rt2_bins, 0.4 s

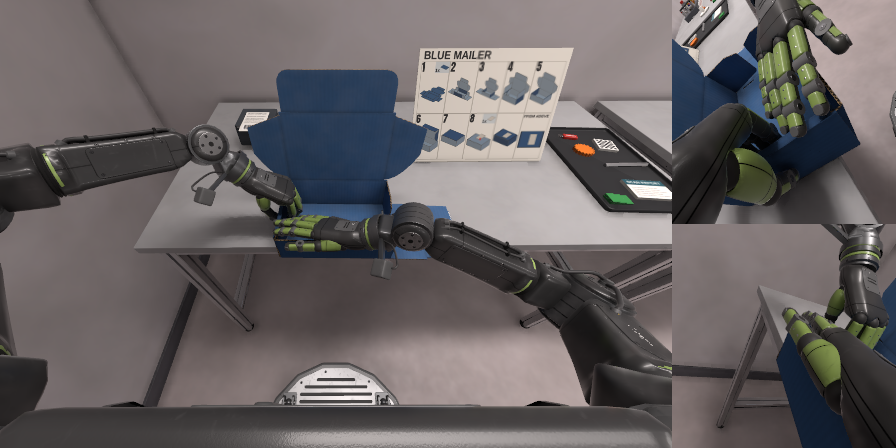R 356 46 852, -10 42 -90, 43 83 34, 33, tips 56 104 74, 27 145 95, 6 158 96, -17 144 98, -40 123 85. L 460 125 863, 0 -2 -100, 0 100 -2, 5, tips 15 -38 123, 21 -58 125, 4 -58 124, -12 -59 120, -27 -59 109. Base. Head 0 52. Camera 94 0 1315, 62 0 -79, 0 -100 0

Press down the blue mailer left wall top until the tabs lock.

0 128 127 126 128 128 128 208 128 128 128 128 127 129 128 126 129 128 128 128 128 128 128 128 128 128 128 128 128 255 128 129 128 128 127 128 128 127 128 128 128 128 127 128 128 128 128 128 128 128
